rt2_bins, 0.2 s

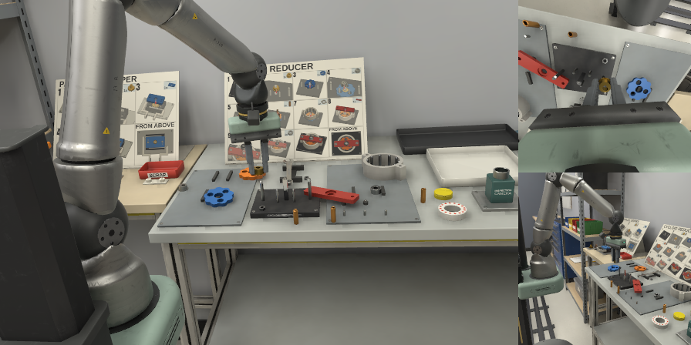R 395 -224 107, 0 0 -100, -26 97 0, 21. Base. Camera -603 -403 518, 91 16 -39, 14 -99 -10

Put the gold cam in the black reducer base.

0 135 111 127 128 127 181 254 128 128 128
